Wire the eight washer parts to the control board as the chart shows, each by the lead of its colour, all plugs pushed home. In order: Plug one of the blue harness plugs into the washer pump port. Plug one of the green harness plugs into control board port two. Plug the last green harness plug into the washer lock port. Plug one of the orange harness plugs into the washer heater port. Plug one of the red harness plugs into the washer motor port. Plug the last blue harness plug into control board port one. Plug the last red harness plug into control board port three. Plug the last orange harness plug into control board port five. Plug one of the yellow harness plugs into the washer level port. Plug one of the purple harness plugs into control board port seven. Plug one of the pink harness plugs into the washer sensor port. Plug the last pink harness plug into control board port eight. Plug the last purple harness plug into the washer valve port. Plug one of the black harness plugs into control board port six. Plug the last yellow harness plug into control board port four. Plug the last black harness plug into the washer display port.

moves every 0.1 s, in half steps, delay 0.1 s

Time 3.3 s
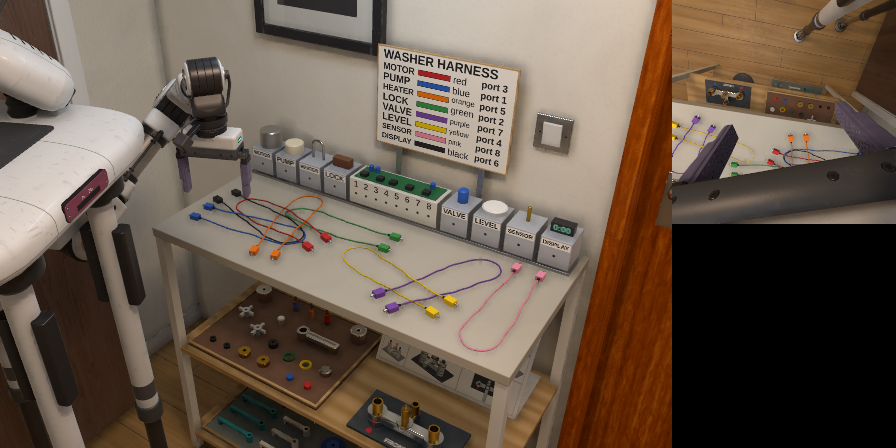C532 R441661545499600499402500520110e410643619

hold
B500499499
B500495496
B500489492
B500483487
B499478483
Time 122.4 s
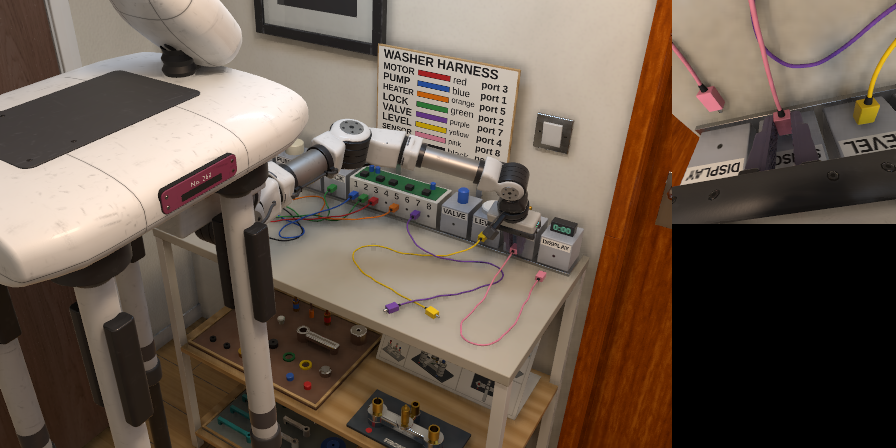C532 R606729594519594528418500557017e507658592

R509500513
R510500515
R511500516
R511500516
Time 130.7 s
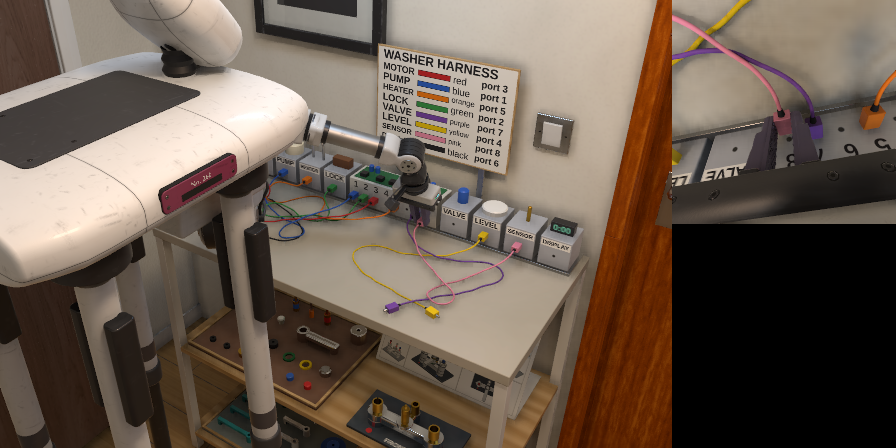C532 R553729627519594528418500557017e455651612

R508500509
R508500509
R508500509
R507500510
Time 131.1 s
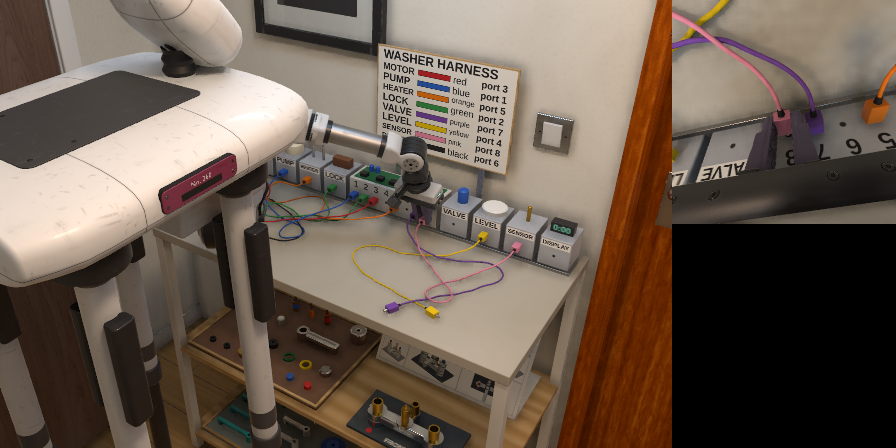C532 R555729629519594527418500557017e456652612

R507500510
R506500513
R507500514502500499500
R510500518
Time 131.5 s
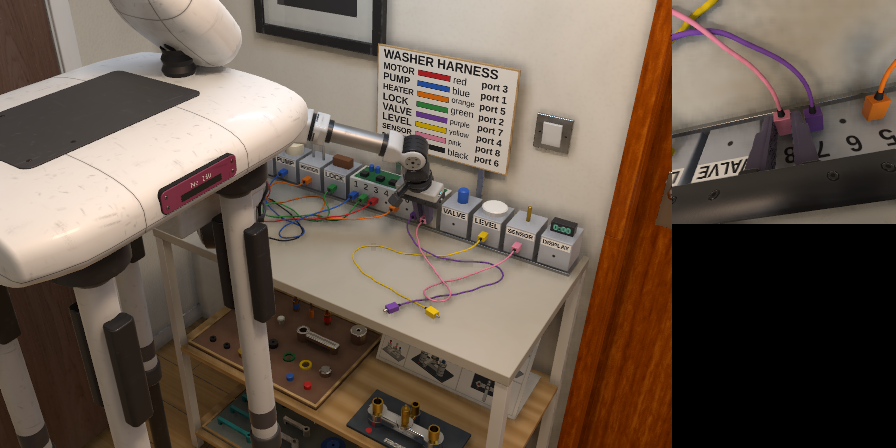C532 R556729630518595527418500557017e457652612

R512500518
R510500515
R509500516
hold
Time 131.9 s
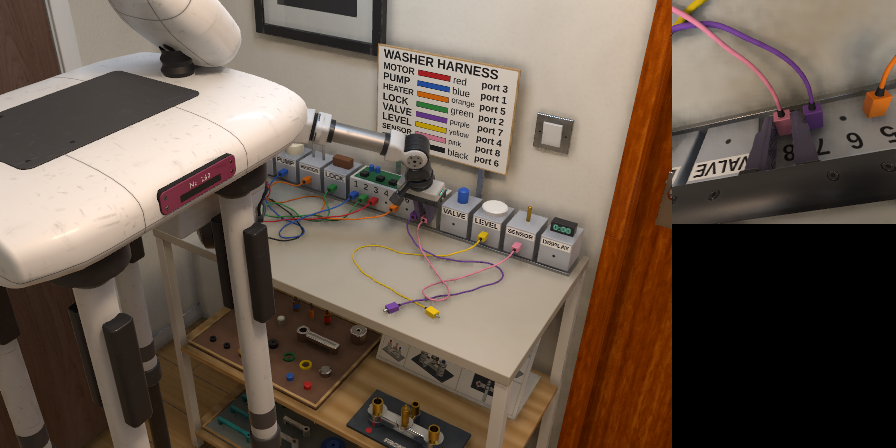C532 R556729631518595526418500557017e458652612

hold
R504500509
R501498504503500498514
R499498503503500498507
hold
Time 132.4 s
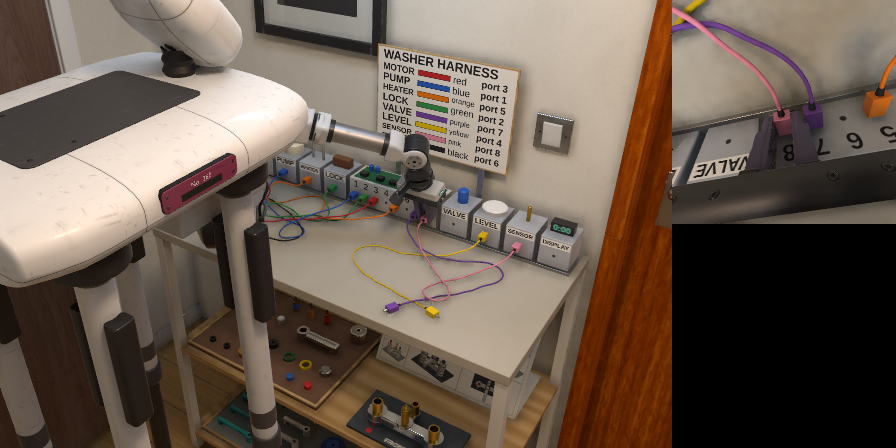C532 R556729631518595527418500557017e457652612

hold
hold
hold
hold
R498494497
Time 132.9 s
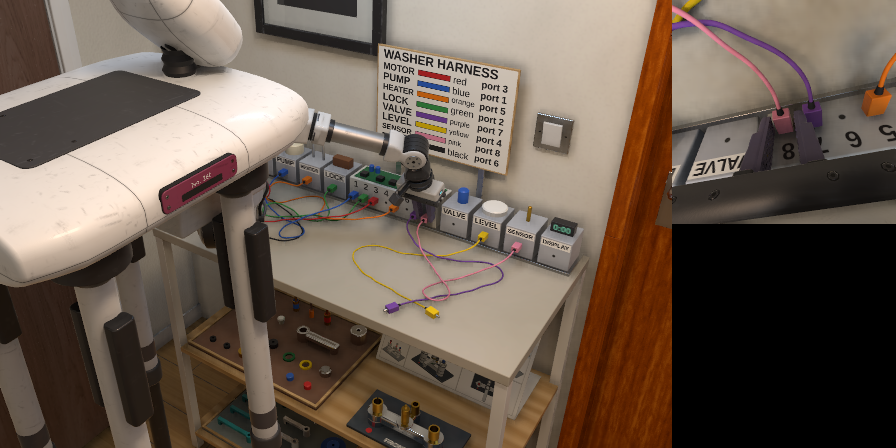C532 R556729631519594528418500557023e457652612

R494488492
R490474485500498500500
R487464477500494500506
R482460464500480500500
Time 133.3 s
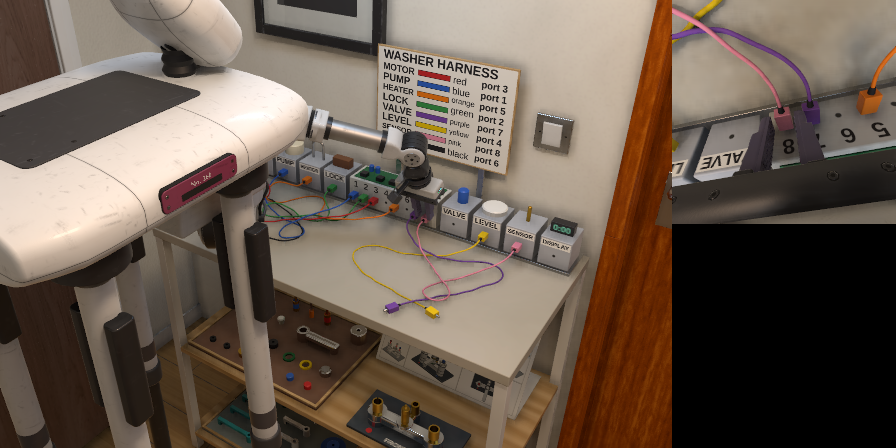C532 R555725629519594528417500556024e456650612

R479466452500466500500
R478480440500448500500e518480495
R478492430498434501500e531490496
R480500422498424501500
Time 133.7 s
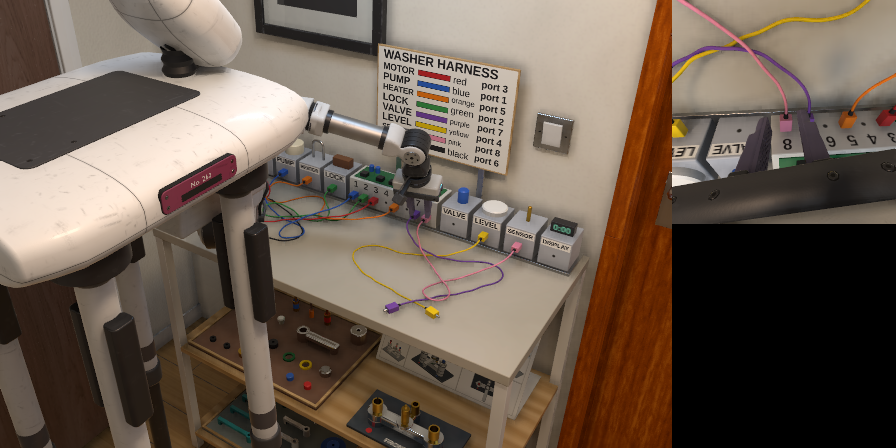C532 R550720616508594532403500525030e458644610

R479500420500418500500
R479502420500416500500
R479502420498416501500
R479502420498416501500
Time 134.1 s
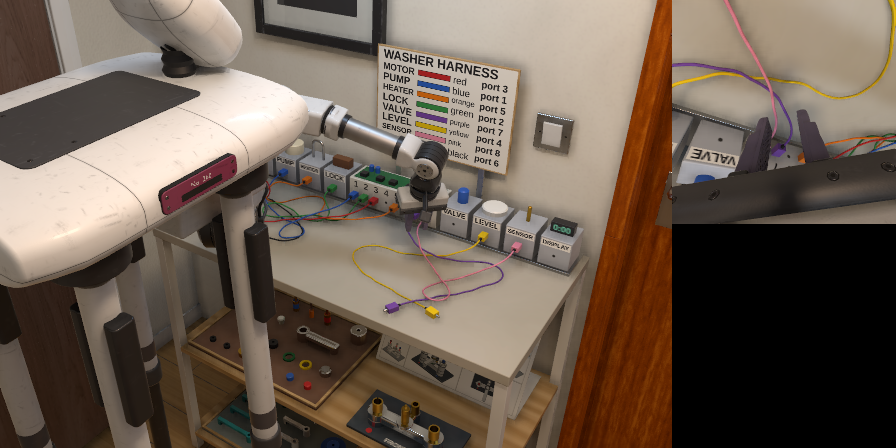C532 R546720600489594532405500468030e468643609

R478502418500416500500
R475502418500416500500
R475502418500418500500
R476502419498418501500
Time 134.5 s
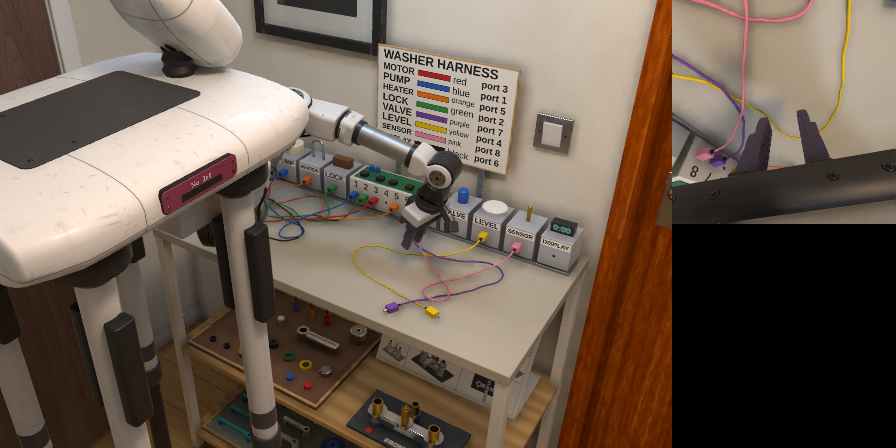C532 R541720583474594520439500421030e476645607

R476502419498416501500
R476502419500416500500
R478506418500418500500
R480508419500422500500
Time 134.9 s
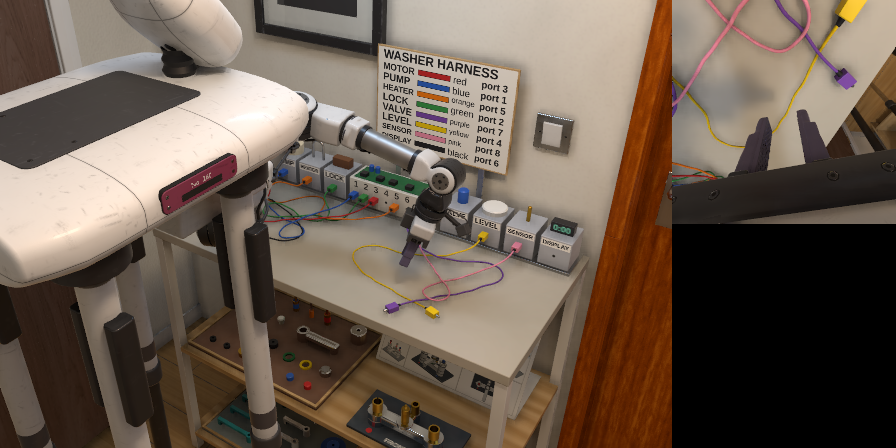C532 R537721567467594503493500400030e477647607

R481512423498428501500
R483518434498440501500
R486522449500452500500
R489520466500470500500
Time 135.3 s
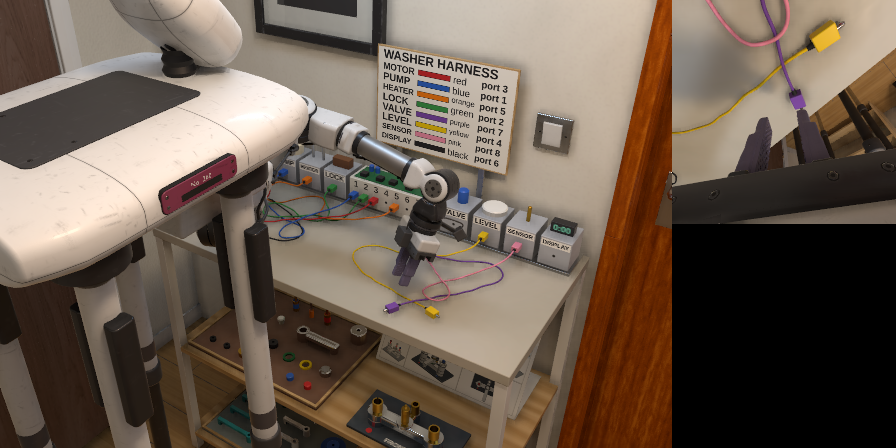C532 R534724555468594489532500405030e477649607

R494516480499482498500
hold
hold
R500500500
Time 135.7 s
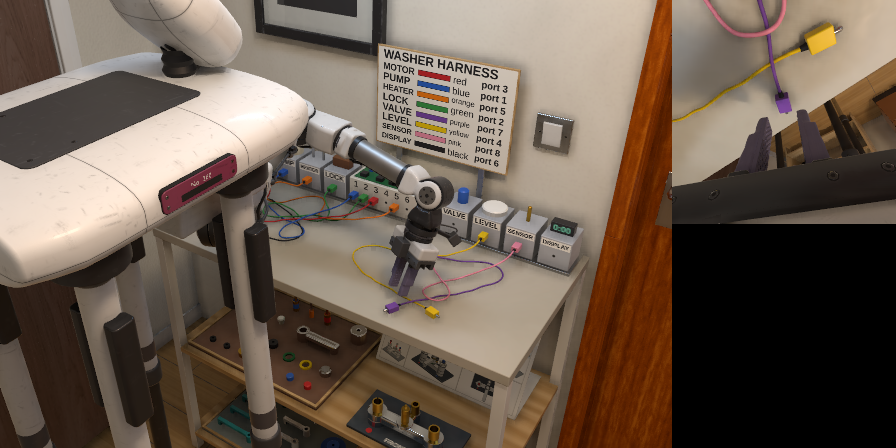C532 R532726551470594485543499410030e476650608

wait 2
R498506501
R496512501
R492524498
R491536497
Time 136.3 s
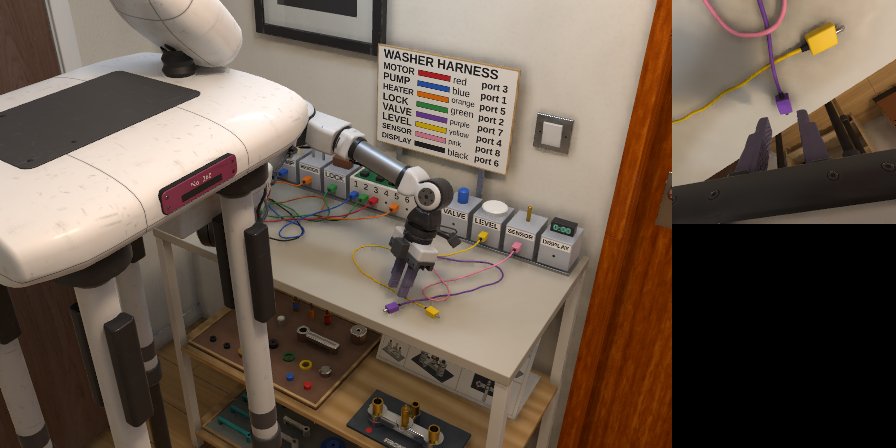C532 R532728551470594485543499410030e476651608

R492542496
R494540495
R495530496
R496520498
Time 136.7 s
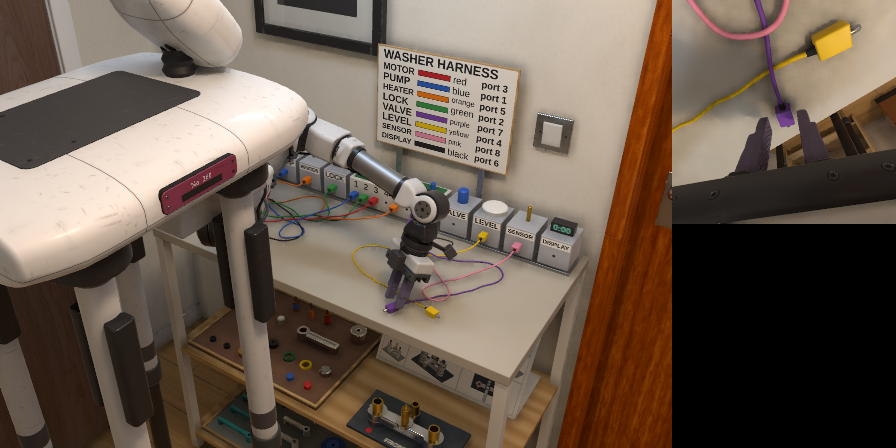C532 R530735550470594485543499410030e476655608

R497510499
hold
hold
R500500500501500502470
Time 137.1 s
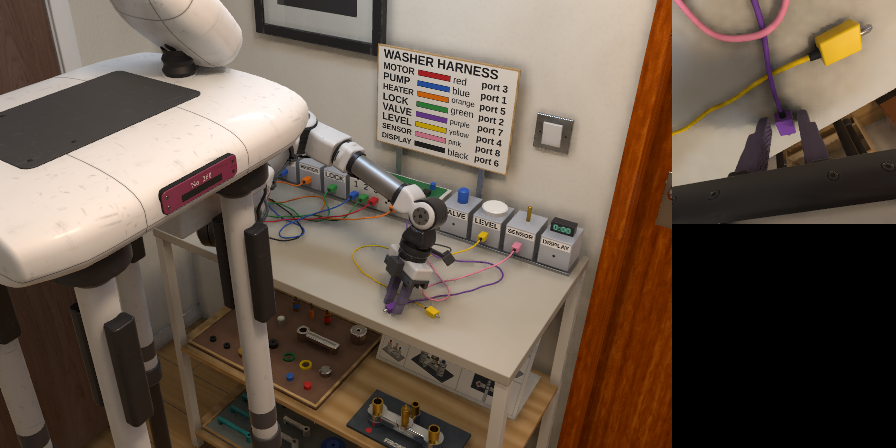C532 R530738550470594485543499410030e476656608

hold
hold
hold
hold
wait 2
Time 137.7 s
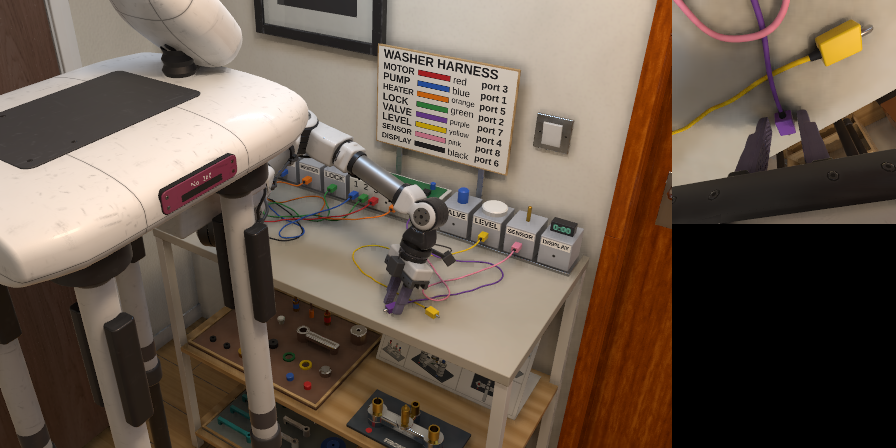C532 R530738550470594486543500410030e477656608

hold
hold
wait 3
R501490502
R502480503
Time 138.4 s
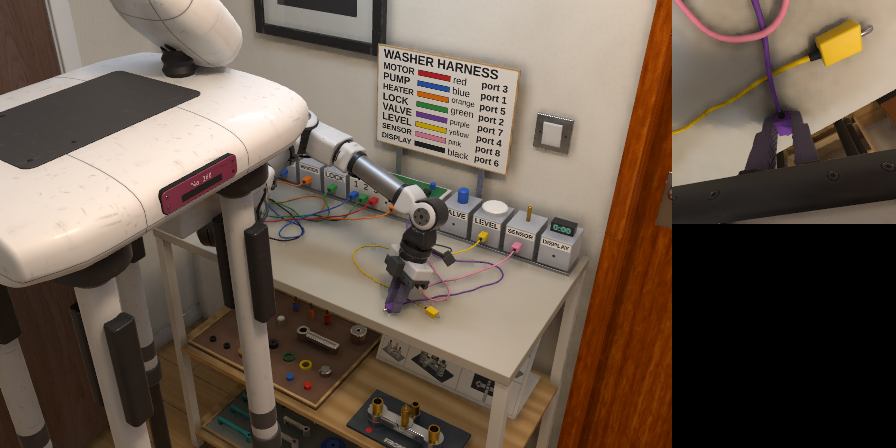C532 R530738550470594486543500410016e477656608

R503462505
R505448507e491482501
R507438514500508500500e493476500
R511440524498520501500
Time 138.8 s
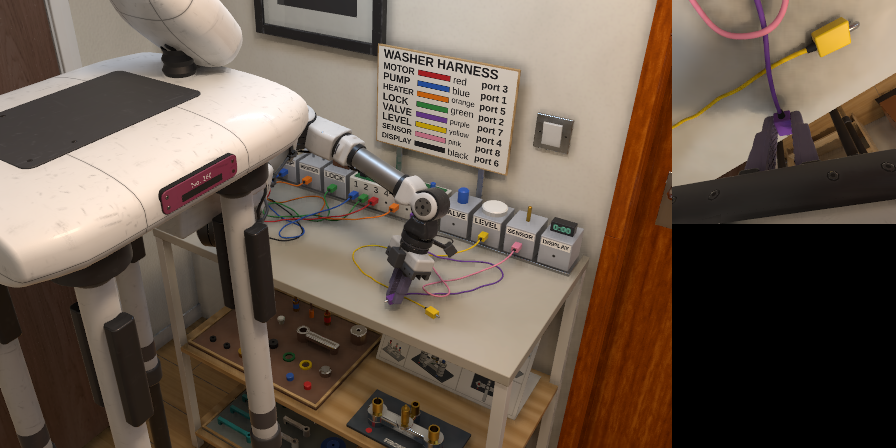C532 R530729551470594486542500409017e475651608

R521454537498536501500
R527470547500550500500
R533486555500564500500
R538496562500572500500
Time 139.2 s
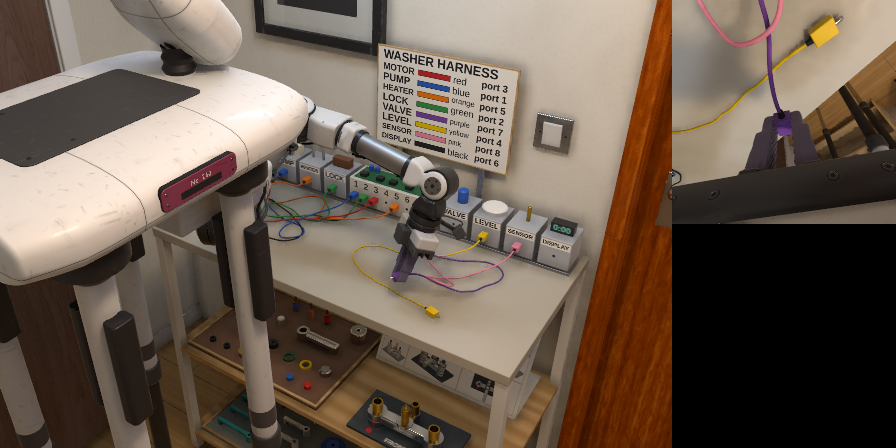C532 R535721559467594494515499401016e478648607

R538500566501576502500
R538498566502578499500
R538498566502578499500
R537498567502578499500
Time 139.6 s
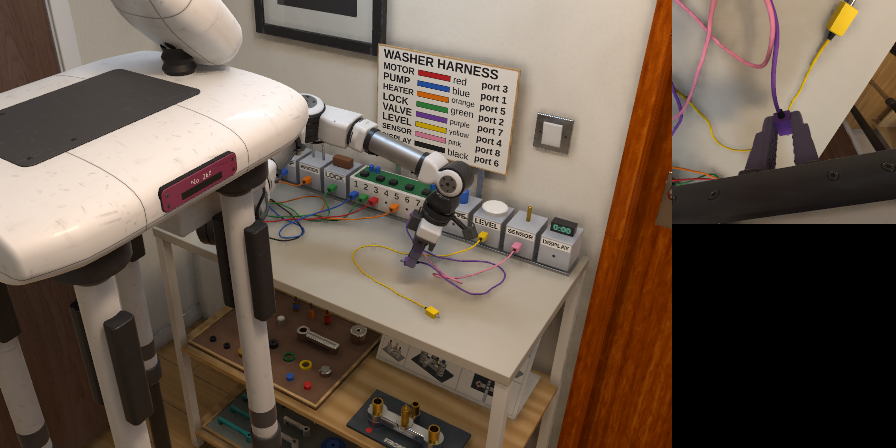C532 R543720572468594512462499407017e482647605

R537496567500578500500
R537496567500578500500
R537496567500578500500
R535498565502578499500
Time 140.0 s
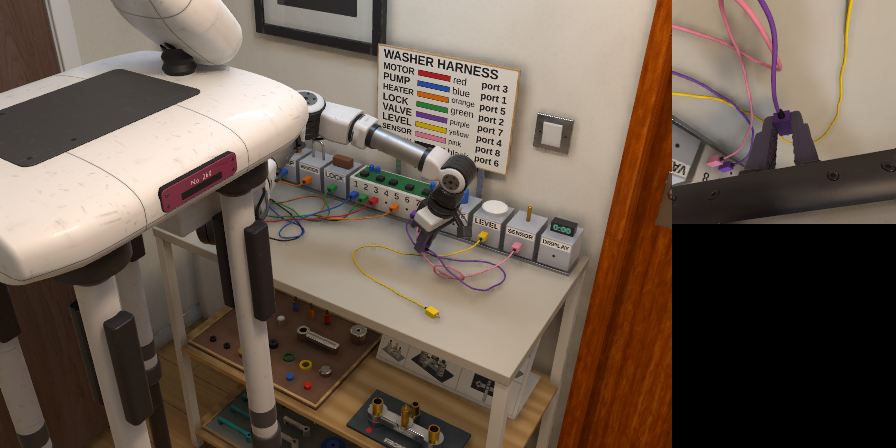C532 R550720585479594527420499440017e481645606

R535498565502578499500
R537498564502578499500
R537498564500578500500
R537500564500576500500
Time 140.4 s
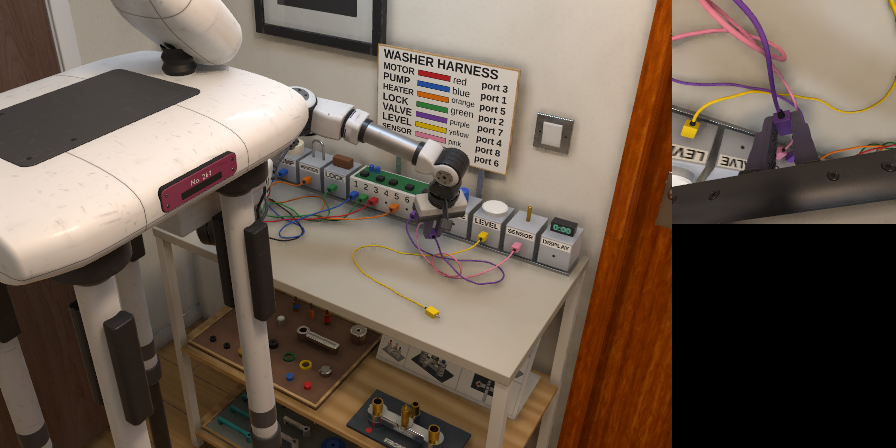C532 R557719599497594534400500491017e475644607

R536502563502574499500
R535508558502570499500e471524510
R530520547502558499500e481526508
R525532536500542500500e486532507
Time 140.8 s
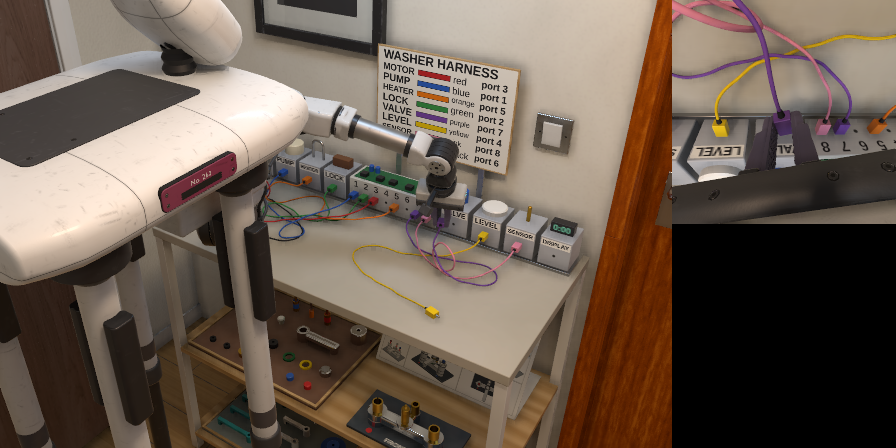C532 R564720611514594532409499541017e469647609

R518536522500528500500e496528505
R511538512500516500500e504522502
R506530505e501518502
R502520503e503510501
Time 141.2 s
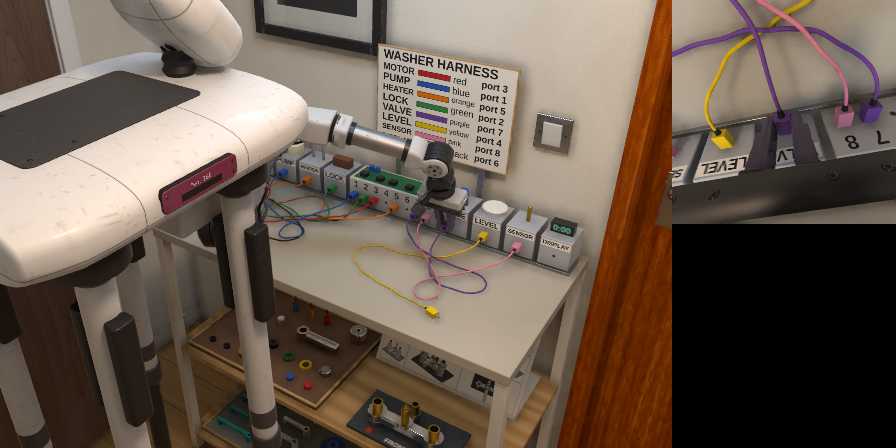C532 R567727615519594529417499556017e469651610

R500510500500502500500
R500504500
hold
hold
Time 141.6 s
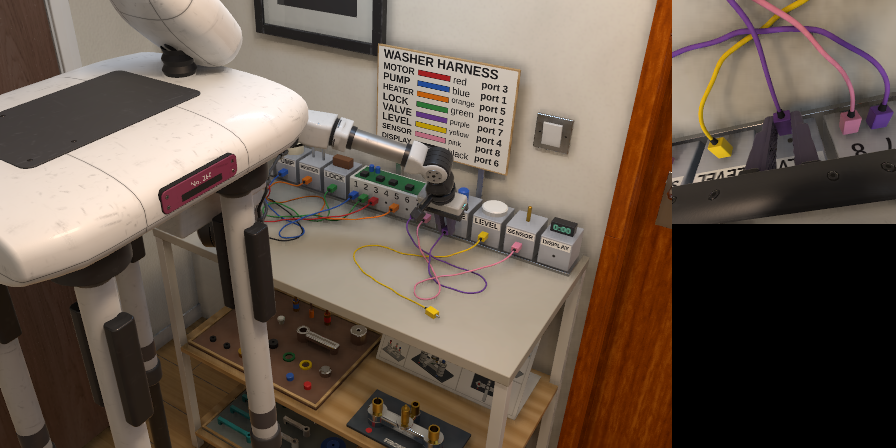C532 R568730616519594529418499557017e469653610

hold
R502500503502500499500
R505500507
R507502510502498496500
R507500510
R504500509503500498500
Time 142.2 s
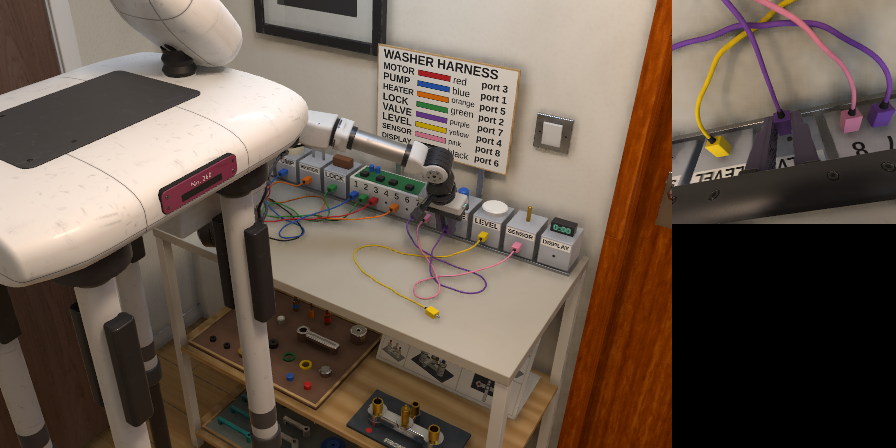C532 R569730617521593530418500557017e469653610

R504498509
R506500508
R507500510
R507500510
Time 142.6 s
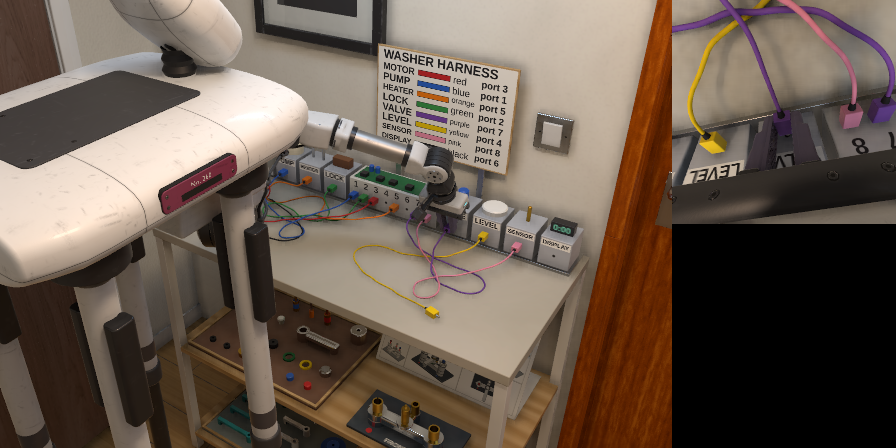C532 R570730619521593531418500557017e470653610

R508500512
R509500513
R509502516
R510502518
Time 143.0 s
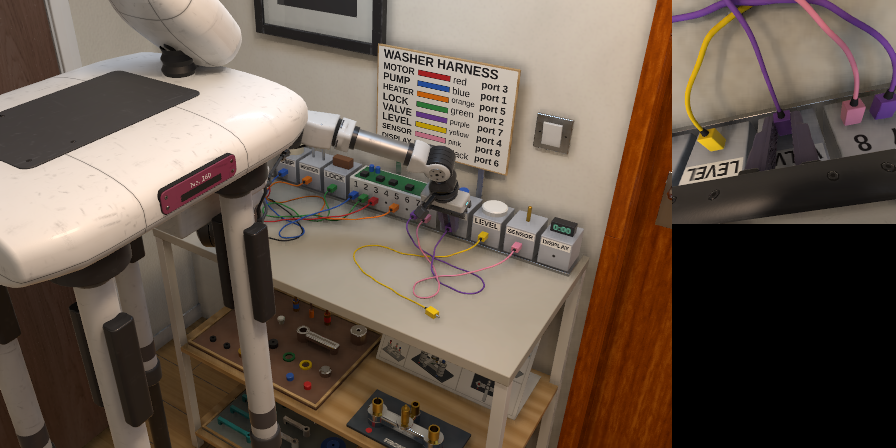C532 R571730620521593530418500557017e471653610

R510502518
hold
R510502515
hold
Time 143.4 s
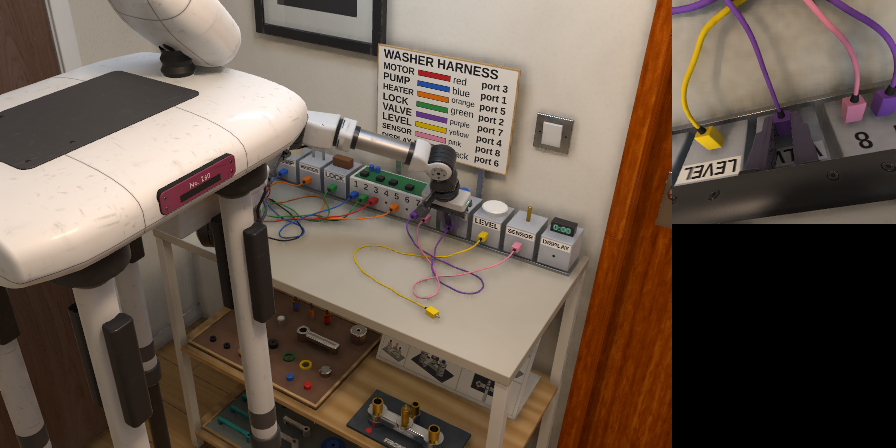C532 R571730620520593530418500557017e471654609

hold
R503502508
R499504503502500496514
R498504501502500499507
hold
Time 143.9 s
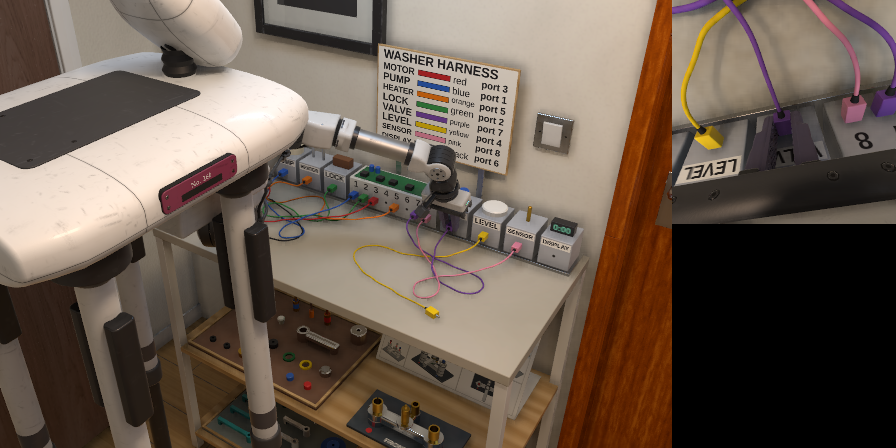C532 R571730620521593530418500557017e471653610

hold
R500500500
R499492496
R496484491
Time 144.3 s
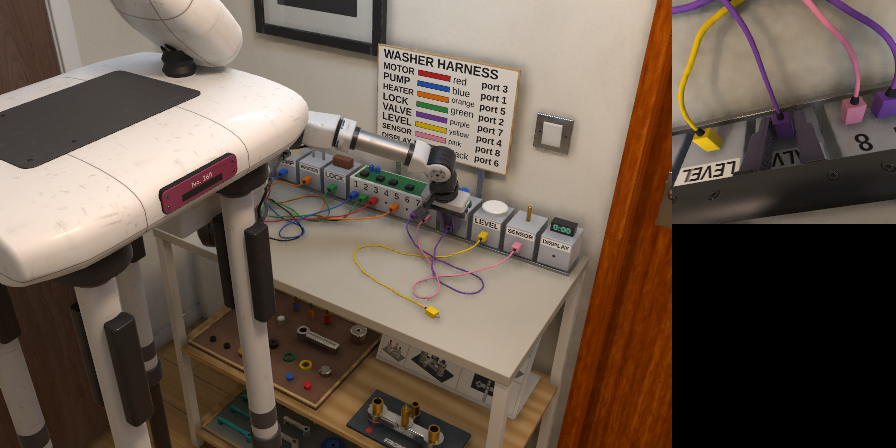C532 R571730621521593531418500557024e471654610

R489474488
R480466489500498500506
R462464494500492500500
R445468501500488500500
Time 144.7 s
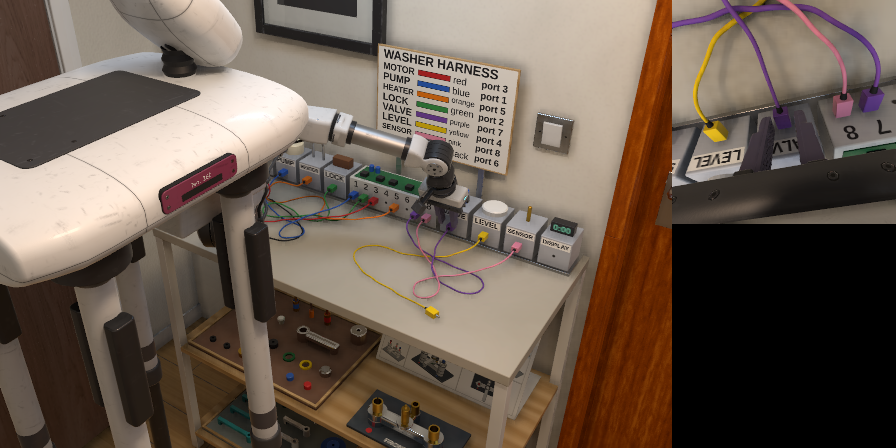C532 R567723618521593531417500555025e467649610

R422478517498484501500
R405486531498480501500
R392496541498474501500
R387502541498472501500e402494499
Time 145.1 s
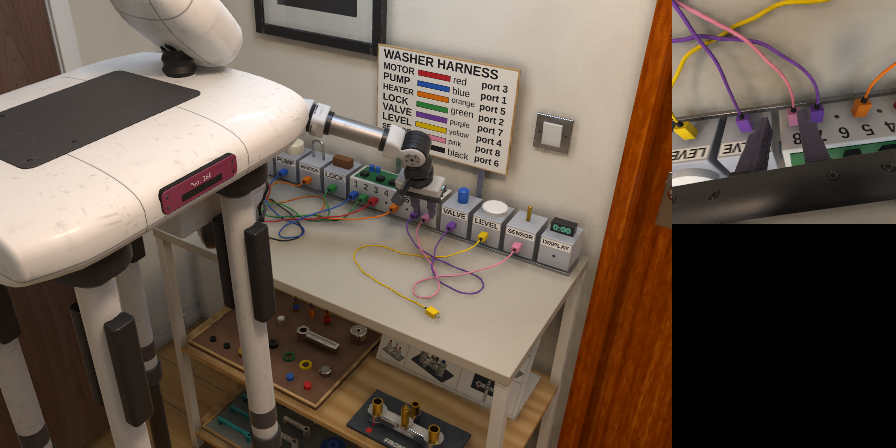C532 R549720623516593533410500543030e451644611

R385504541498472501500
R383504542498474501500
R382502540500474500500
R380500537498474501500
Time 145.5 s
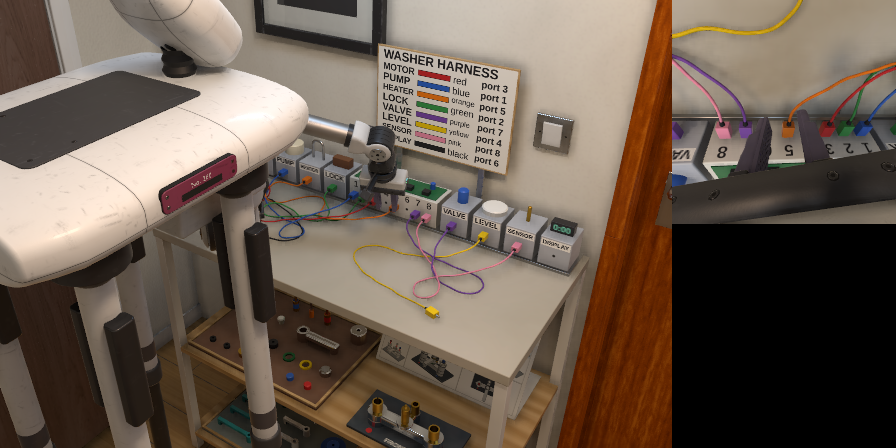C532 R525721632510593535403500525030e432643609

R382500537498472501500
R385498541498472501500
R386500542498472501500
R384500543498472501500
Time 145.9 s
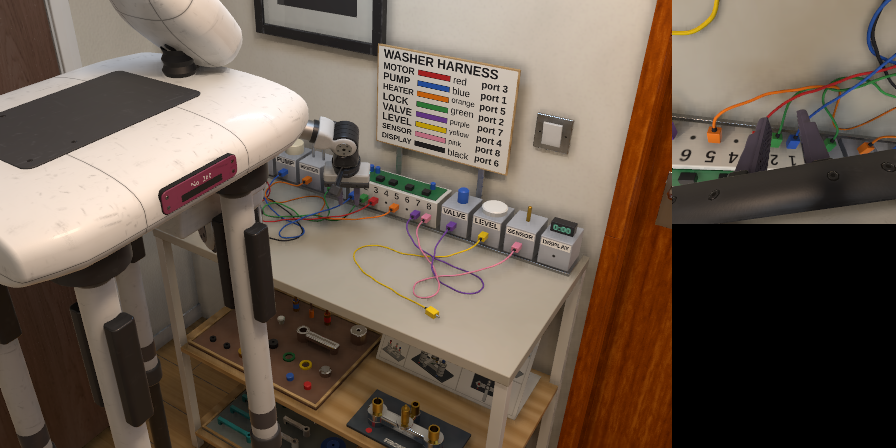C532 R501720640502594535400500506030e414640603

R386500542500474500500e428500462
R386500542500474500500
R385500545498472501500
R383502545498472501500
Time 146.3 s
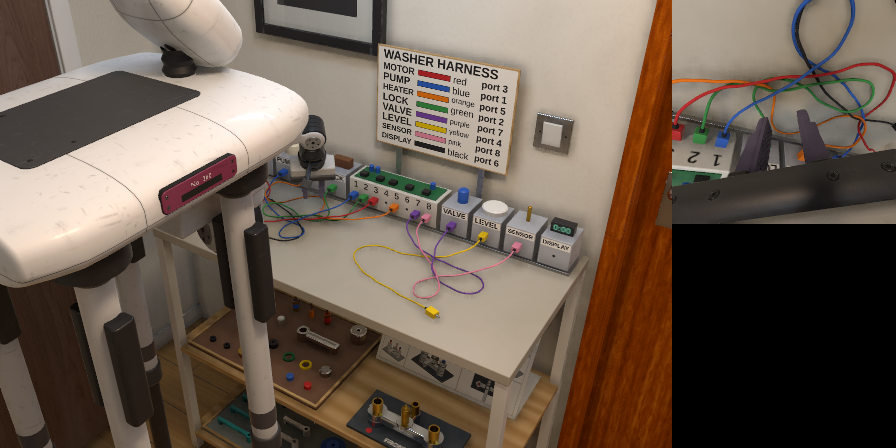C532 R478720649496594534401500487030e400640595

R384500543500474500500
R385500541500474500500
R385500541498472501500
R385502541498472501500
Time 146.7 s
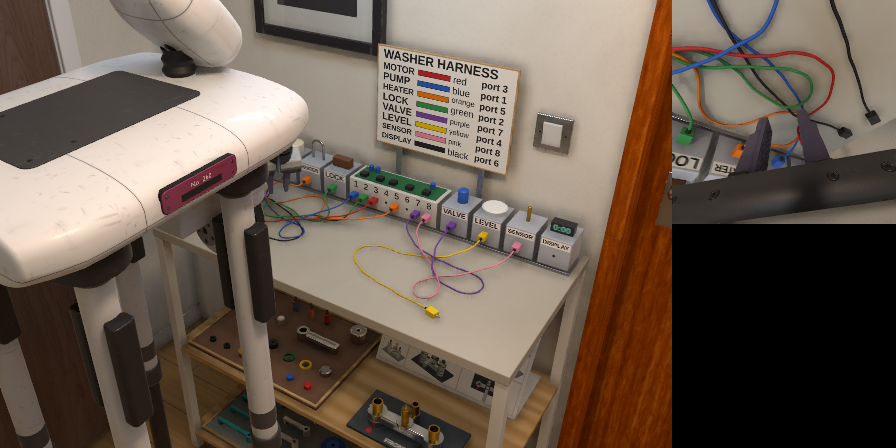C532 R454721657489594532405500468030e390640587

R383502542500472500500
R384504539500474500500e470514474
R391508536500474500500
R405516534500476500500
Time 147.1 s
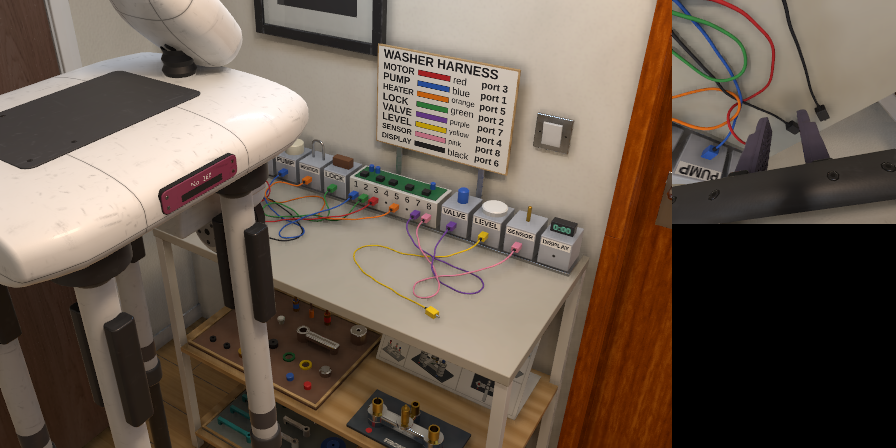C532 R431722665484594529413500451030e384642581

R424520528500480500500
R443522523500482500500
R461520514501488502500
R477516509501492502500
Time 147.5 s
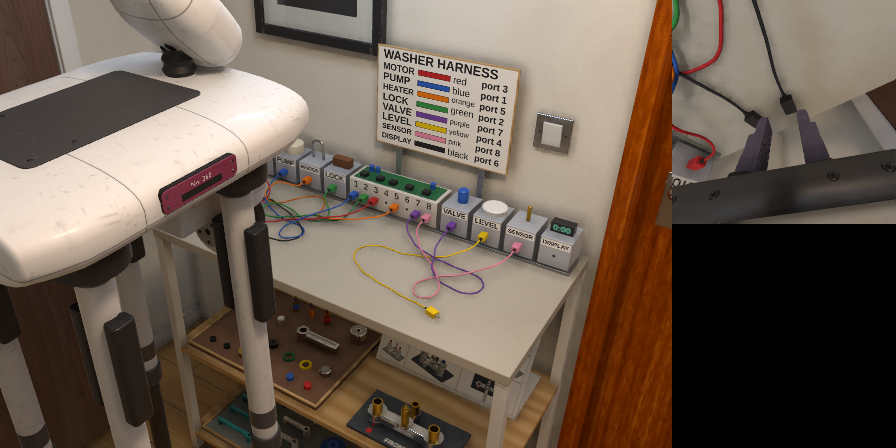C532 R418726670480594527420500440030e383645581

hold
hold
hold
R498506501
R498514504500496500500
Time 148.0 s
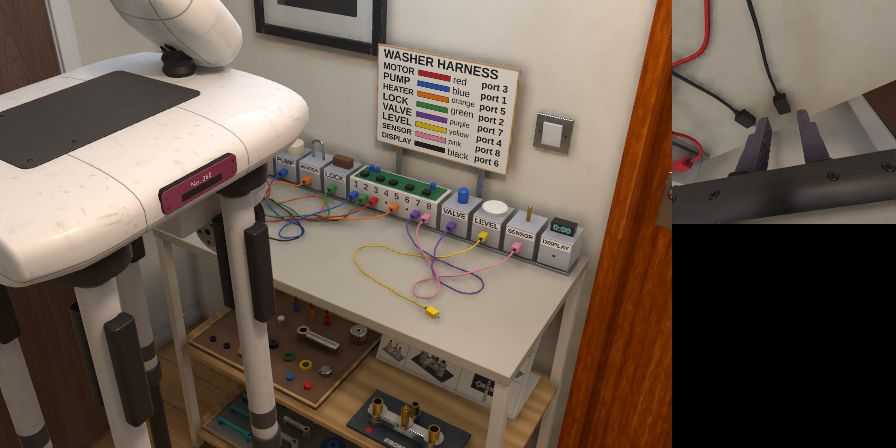C532 R417727671479594527421500439030e383646581

R497526507500492500500
R496534508500490500500
R494540509500490500500
R494538509500490500500
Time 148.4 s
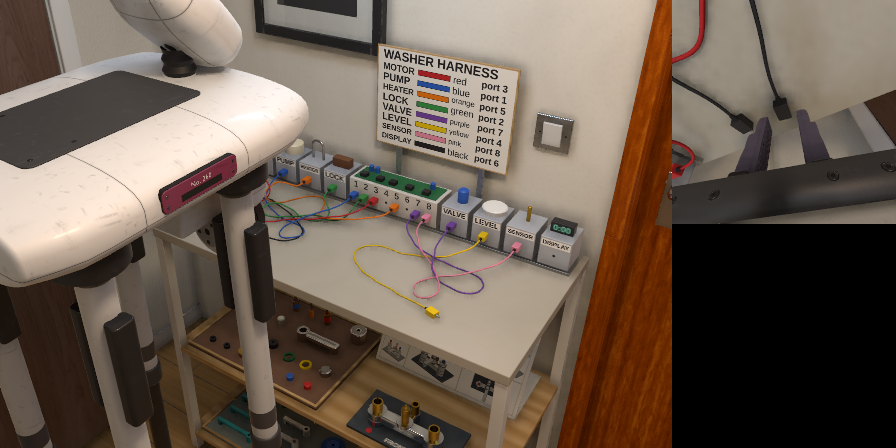C532 R416731672478594526423500436030e384648583

R496530505500492500500
R498518504500494500500
R499508503
hold
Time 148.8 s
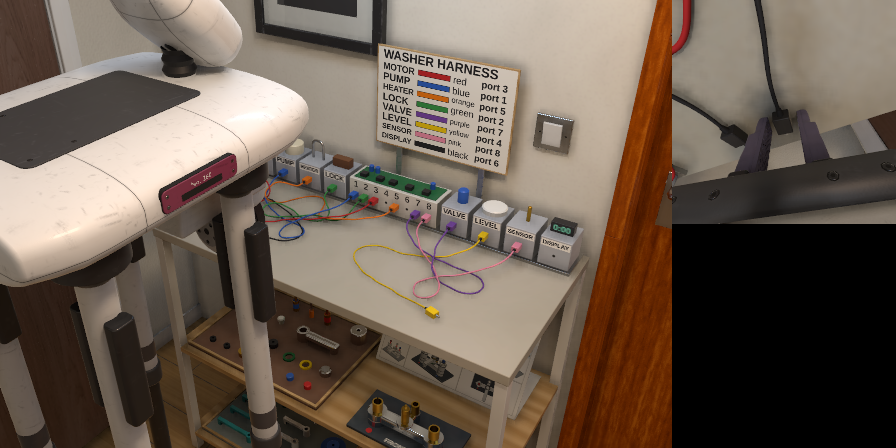C532 R415738673477594524427500431030e386652585

hold
R500500500500500500470
hold
hold
hold
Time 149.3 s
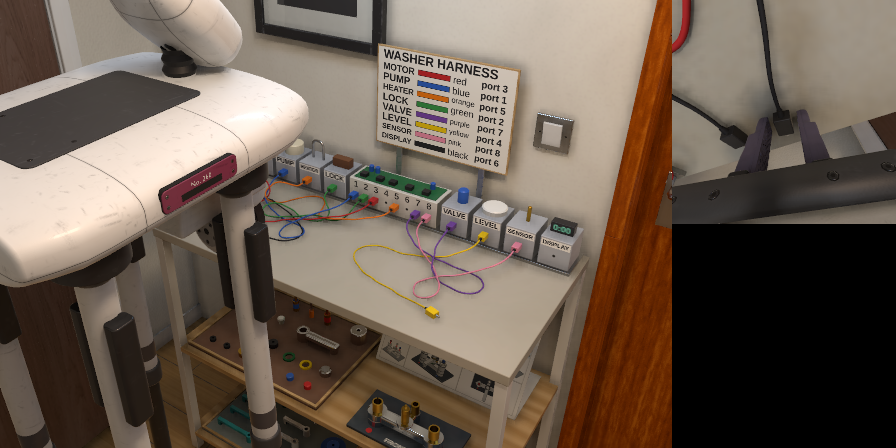C532 R415738673477594524428500431017e386652586

hold
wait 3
R502492499
R503480498
R506458498
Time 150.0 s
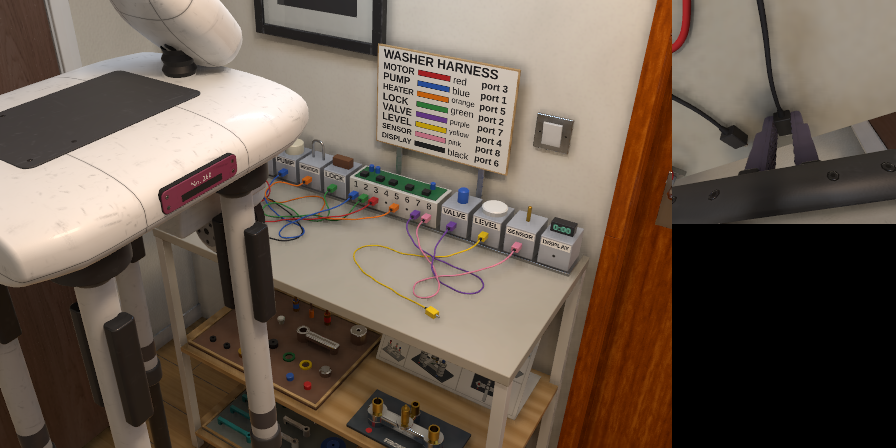C532 R416737673477594524428500431017e386651585

R509442496
R522436492500504500500
R535440488500510500500
R560454481498518501500
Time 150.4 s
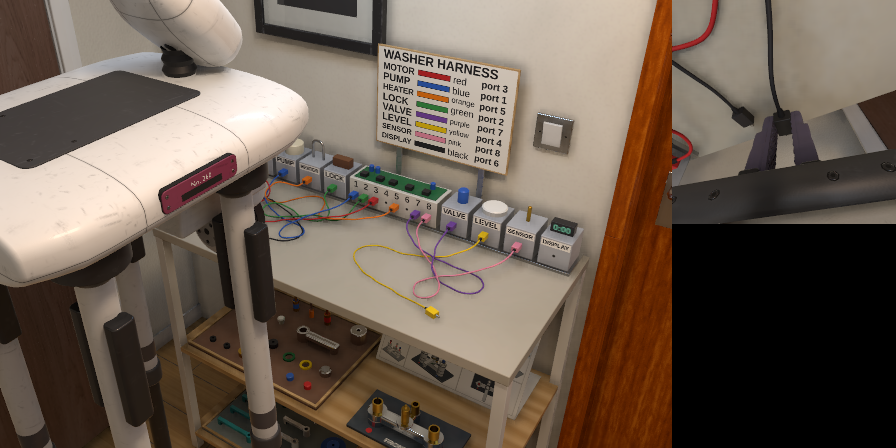C532 R419726672477594525426500432017e386644584

R581470473498524501500
R601486467500530500500e511492509
R609496464499534498500
R615500462499536498500
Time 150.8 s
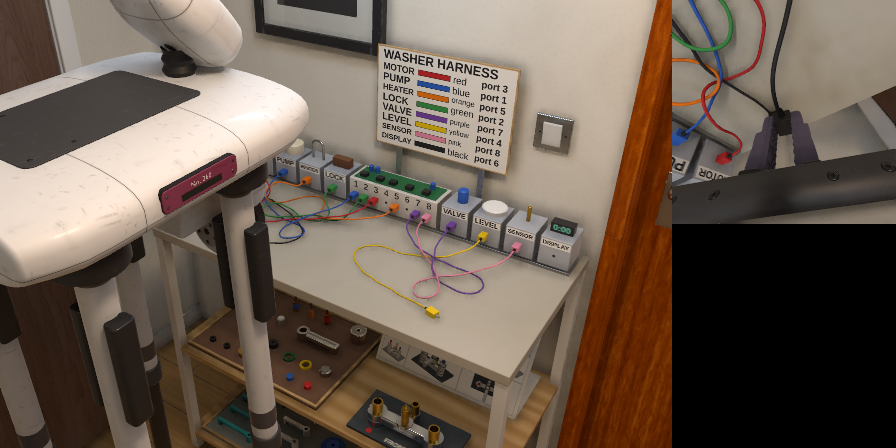C532 R433720667480594528417499444017e388641585

R616500464500536500500
R616500464500536500500
R613498466500536500500
R613498466499536498500
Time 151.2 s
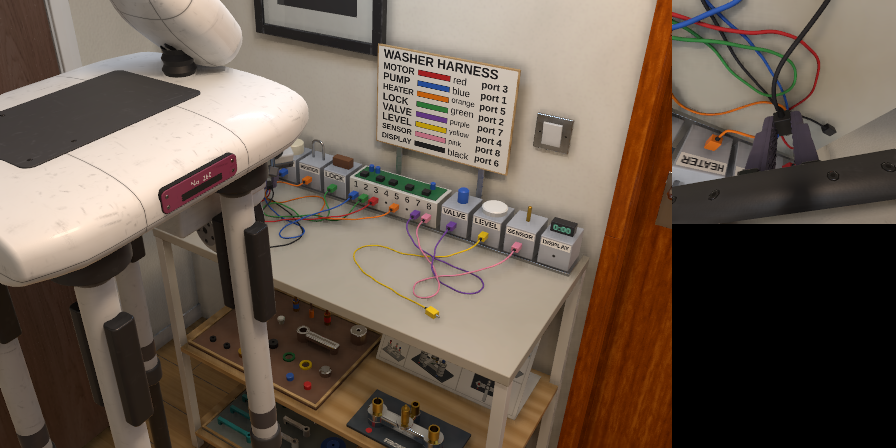C532 R459720659489594532405499470017e395640591

R613498466499536498500
R613498463500536500500
R612496462502536499500
R612498462502536499500
